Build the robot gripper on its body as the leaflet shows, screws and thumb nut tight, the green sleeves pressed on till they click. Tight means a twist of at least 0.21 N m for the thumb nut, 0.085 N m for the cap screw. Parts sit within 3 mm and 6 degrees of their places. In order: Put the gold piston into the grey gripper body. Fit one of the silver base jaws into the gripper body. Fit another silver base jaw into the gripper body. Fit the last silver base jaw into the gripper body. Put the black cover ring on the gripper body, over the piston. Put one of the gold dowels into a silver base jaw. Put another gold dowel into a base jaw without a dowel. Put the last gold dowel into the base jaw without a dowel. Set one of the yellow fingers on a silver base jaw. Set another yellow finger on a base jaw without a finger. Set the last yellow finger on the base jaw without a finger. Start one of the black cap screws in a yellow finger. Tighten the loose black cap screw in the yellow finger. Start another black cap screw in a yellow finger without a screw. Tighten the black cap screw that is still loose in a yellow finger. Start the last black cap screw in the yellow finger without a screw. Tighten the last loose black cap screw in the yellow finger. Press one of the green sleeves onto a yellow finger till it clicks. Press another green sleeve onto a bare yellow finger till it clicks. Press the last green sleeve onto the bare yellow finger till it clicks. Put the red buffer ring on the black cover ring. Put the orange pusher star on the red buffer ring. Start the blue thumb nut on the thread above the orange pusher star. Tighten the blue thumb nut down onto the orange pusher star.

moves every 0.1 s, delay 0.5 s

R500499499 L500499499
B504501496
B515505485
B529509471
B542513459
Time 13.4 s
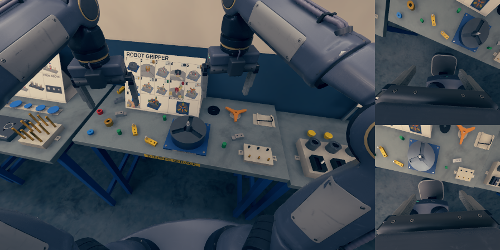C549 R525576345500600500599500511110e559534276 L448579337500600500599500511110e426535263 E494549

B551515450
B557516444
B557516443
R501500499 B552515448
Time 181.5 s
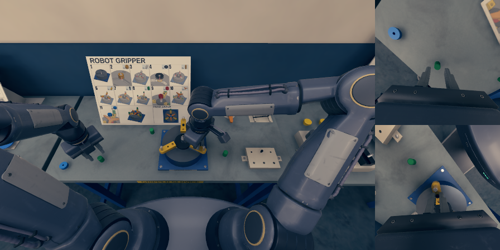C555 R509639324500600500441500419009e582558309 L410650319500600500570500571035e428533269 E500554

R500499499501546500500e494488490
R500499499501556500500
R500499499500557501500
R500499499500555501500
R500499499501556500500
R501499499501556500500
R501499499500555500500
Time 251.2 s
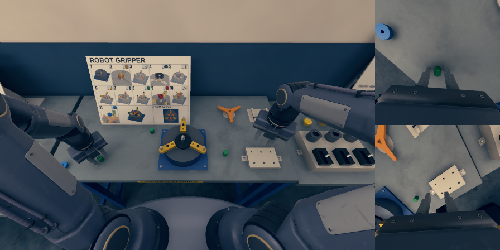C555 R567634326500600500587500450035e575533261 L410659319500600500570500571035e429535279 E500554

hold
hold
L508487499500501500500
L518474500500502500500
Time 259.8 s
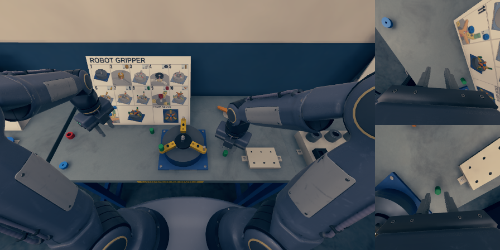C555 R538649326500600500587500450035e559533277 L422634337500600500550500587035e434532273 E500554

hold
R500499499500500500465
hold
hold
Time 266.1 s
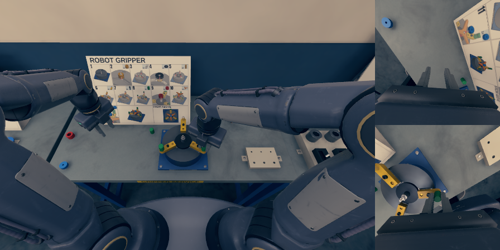C555 R514637321500600500587500451018e554531273 L422634338500600500550500587035e434532273 E500554

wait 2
R500499499
L501499499
R500490500 L508495502500499500500
R503479501501500500508 L517490506500497500500
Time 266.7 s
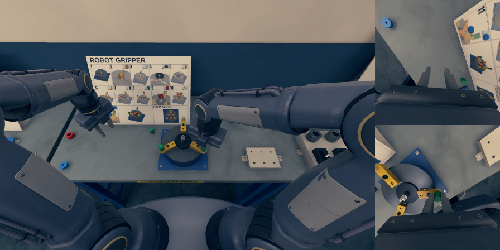C555 R514637321500600500587500451025e554531273 L422634337500600500550500587035e434532273 E500554

R516477504500496500500 L529497512500494500500
R533485508500491500500 L539510516500492500500
R544493513500488500500 L545518519500491500500
R547498513500487500500 L546519519500491500500
R547500513500487500500 L545519519501491500500
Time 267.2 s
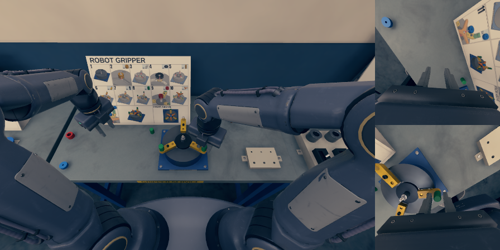C555 R514636321500600500587500451028e554531272 L423633338500600500549500587035e434532273 E500554

R548500513500487499500 L545519519501491500500
R547500513500487499500 L534520514500493499500
R546500513500487500500 L521520508500495499500
R546500514500486500500 L510516504
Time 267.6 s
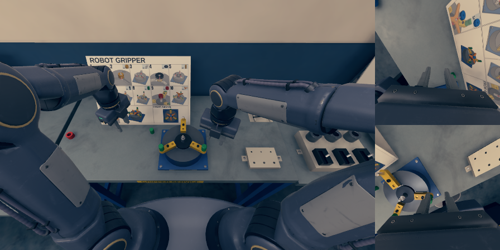C555 R526629325500600500592500461036e563531268 L438636345500600499539501592035e442533280 E500554

R546500513500486499500 L503509501
R537505510501489499500
R522511506501494499500
R510511502500497499500
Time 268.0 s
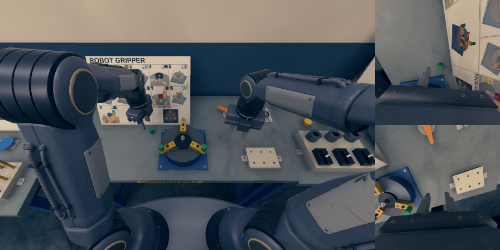C555 R546629331500600500598500479036e569532267 L455645353500600499528501596035e455538291 E500554

R503507500500499500500
R500503499
hold
L500500499
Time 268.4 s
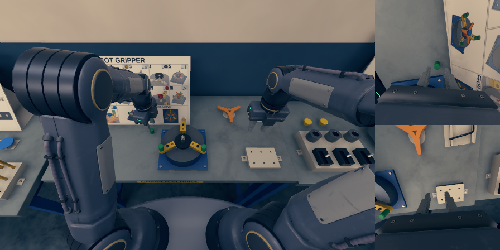C555 R564630337500600500600500497036e571533269 L458649354500600499525501597035e458540294 E500554

hold
hold
hold
R499499499
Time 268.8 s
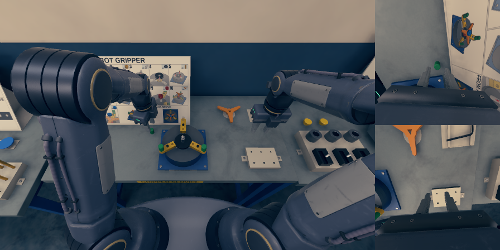C555 R567634338500600500600500500036e571533271 L458649354500600500526500597035e457540294 E500554

R498499499
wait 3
L500509499
L500518499
L500521499
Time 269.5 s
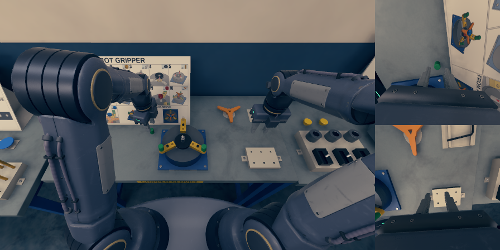C555 R567634338500600500600500500036e571533271 L458649354500600500526500597035e458540294 E500554

L500518499
L499510499
L499503499
hold
L500499499501500500465
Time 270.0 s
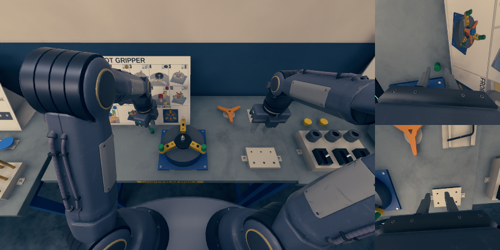C555 R567634338500600500600500500036e571533271 L458653354500600499525501597035e458541296 E500554

hold
L500499499500500500500
hold
L499500499
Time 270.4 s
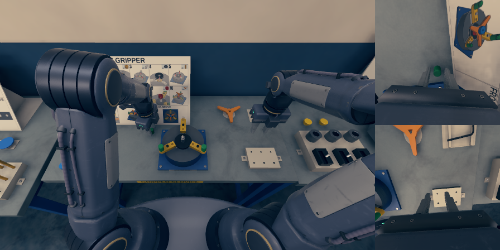C555 R567634338500600500600500500036e571533271 L458658354500600499526500597035e459543299 E500554

hold
hold
hold
L506485499
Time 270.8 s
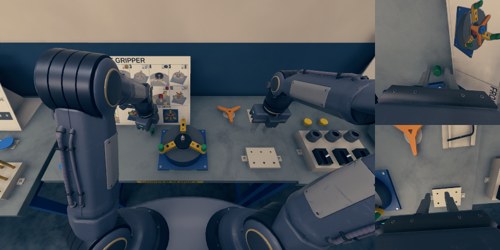C555 R567634338500600500600500500036e571533271 L458658354500600500526500597031e459543299 E500554

L514471500
L528463500
L538465500
L544465501
L545465501
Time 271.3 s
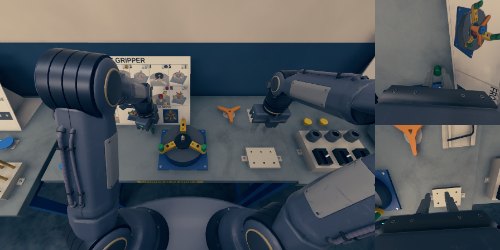C555 R567634338500600500600500500036e570533271 L458658354500600500526500597018e459543299 E500554

L544466501
L542469501
L535479500
L525492500
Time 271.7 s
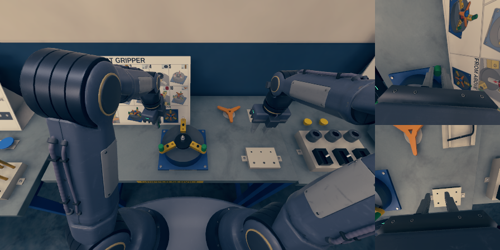C555 R567634338500600500600500500036e571533271 L469645354500600500526500597018e462539292 E500554

L513501500
L503504499
hold
L499500499
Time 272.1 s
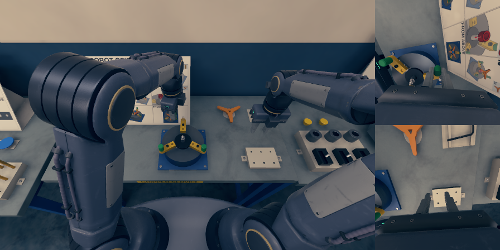C555 R567634338500600500600500500036e570533271 L487631355500600500525500597018e469538287 E500554

hold
hold
hold
hold
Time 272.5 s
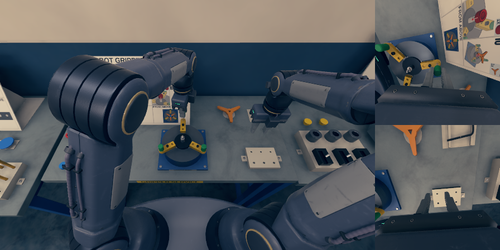C555 R567634338500600500600500500036e570533271 L494630355500600500526500597018e472539287 E500554

L498499499
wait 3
L499500499
L499502499
L499503499
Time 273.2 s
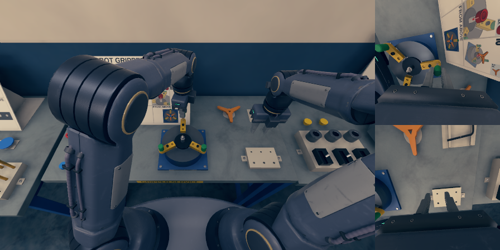C555 R567634338500600500600500500036e570533271 L494630355500600500526500597018e472539287 E500554

L500503499
L500503499
L499502499
L499502499
L499502499
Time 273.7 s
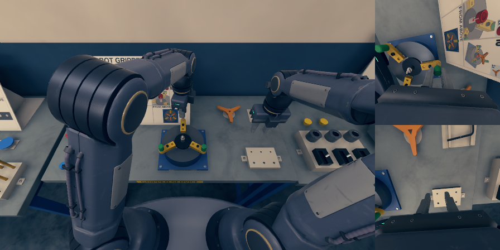C555 R567634338500600500600500500036e570533271 L494630355500600500526500597018e472539287 E500554

L499504498
L499504498
L499504499
L499505499
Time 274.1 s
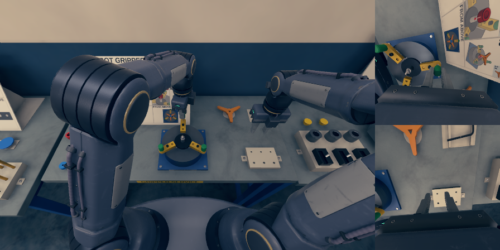C555 R567634338500600500600500500036e570533271 L494632355500600500526500597018e472540288 E500554

L500505499
L500504499
L499503499
L499502499
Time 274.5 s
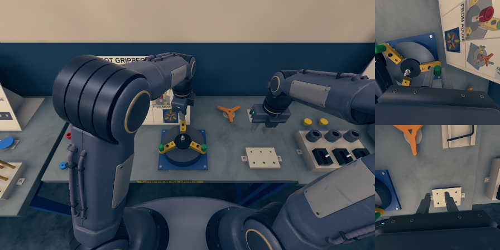C555 R567634338500600500600500500036e570533271 L494633355500600500525500597018e472540288 E500554

hold
hold
hold
L499502499
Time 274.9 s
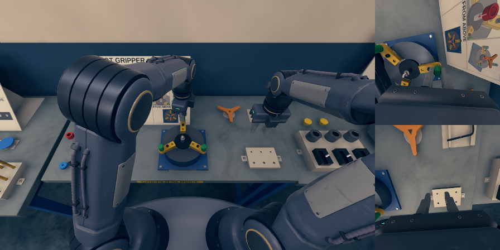C555 R567634338500600500600500500036e570533271 L494635355500600500526500597018e473541289 E500554

L499505499
L499506498
L499509498
L499512497
L499514497
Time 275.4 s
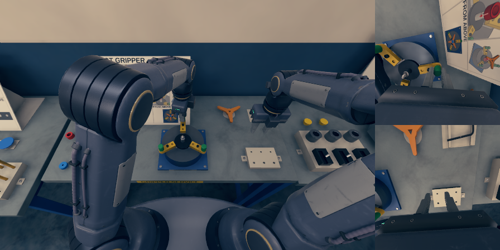C555 R567634338500600500600500500036e570533271 L494636355500600500526500597018e473541289 E500554

L499511497
L499508496
L499505496
L499503497
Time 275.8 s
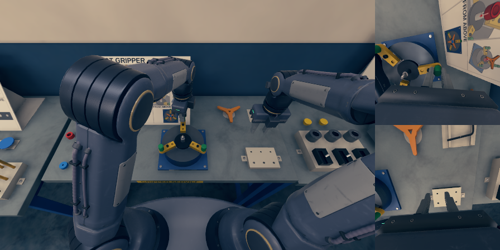C555 R567634338500600500600500500036e570533272 L494637356500600501526499597018e473541290 E500554

L499502497
hold
hold
L499499499500500500500
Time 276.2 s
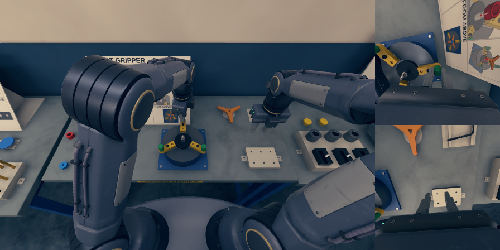C555 R567634338500600500600500500036e570533272 L494637356500600501526499597018e473541290 E500554

hold
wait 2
L499499499500500500510
L499499499500500500509
hold
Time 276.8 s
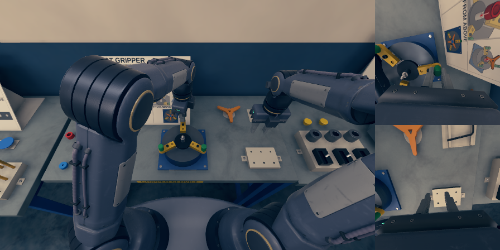C555 R567634338500600500600500500036e570533271 L494637356500600500526500597018e473541289 E500554

hold
L498495498
L496483498
L486477497500501500519
L466486496499502500500
L448498496499503500500
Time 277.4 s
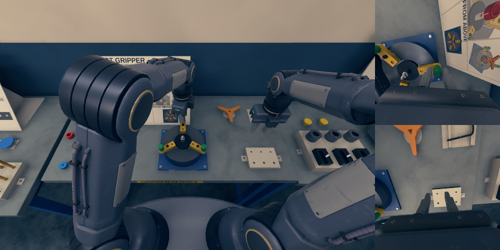C555 R567634338500600500600500500036e570533271 L494637356500600500526499597028e473541289 E500554

L440505496500503500500
L441506496500503500500
L444506496500503501500
L442507496500504501500
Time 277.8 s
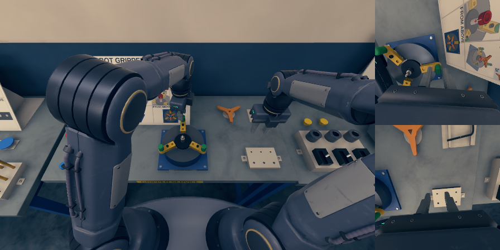C555 R567634338500600500600500500036e570533271 L492631355500600500526500597027e470539287 E500554

L443507496500504500500
L442507496500503500500
L443506496500503500500
L443506496500503500500
